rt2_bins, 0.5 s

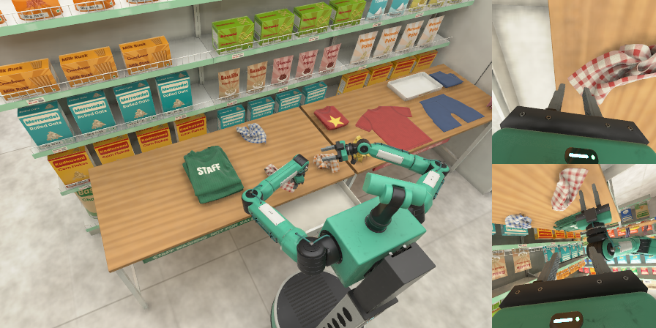R 583 -201 1071, 45 79 -41, -87 49 0, 60. L 587 -47 870, 3 0 -100, 99 -17 3, 36. Base. Camera -235 720 2359, 56 -30 -77, -43 -90 4

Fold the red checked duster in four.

0 128 128 128 128 128 128 117 128 127 108 128 128 128 172 128 128 128
